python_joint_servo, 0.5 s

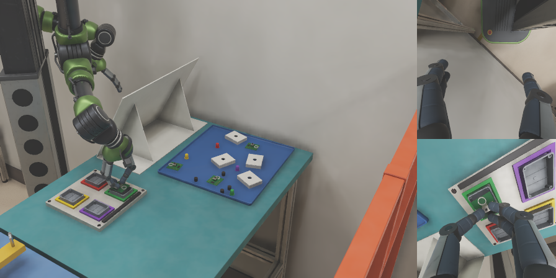R joints 79 -25 108 36 -97 76, 170 -389 914, -6 4 -100, -89 -45 4, 5, tips 0 -11 145, 12 12 147, -12 9 146. L joints -4 -49 124 0 -108 -1, 99 220 945, 12 -1 -99, -99 9 -12, 126, tips 0 75 145, 12 -74 147, -12 -74 147. Torso joints 832. Base. Camera 248 -1503 1695, 15 85 -50, 99 -17 1
right.servo_j([1.380, -0.430, 1.883, 0.621, -1.691, 1.323])
right.gripper.move(0.005)
right.move_thumb(0.000, -0.011, 0.145)
right.move_index(0.012, 0.012, 0.147)
right.move_middle(-0.012, 0.009, 0.146)
left.servo_j([-0.076, -0.858, 2.168, -0.006, -1.885, -0.012])
left.gripper.move(0.126)
left.move_thumb(0.000, 0.075, 0.145)
left.move_index(0.012, -0.074, 0.147)
left.move_middle(-0.012, -0.074, 0.147)
torso.move(0.832)
base.move(0.000, 0.000, 0.000)

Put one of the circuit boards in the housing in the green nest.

right.servo_j([1.396, -0.440, 1.878, 0.644, -1.653, 1.337])
right.gripper.move(0.001)
right.move_thumb(0.000, -0.010, 0.144)
right.move_index(0.012, 0.008, 0.146)
right.move_middle(-0.012, 0.009, 0.145)
left.servo_j([-0.075, -0.858, 2.168, -0.007, -1.885, -0.013])
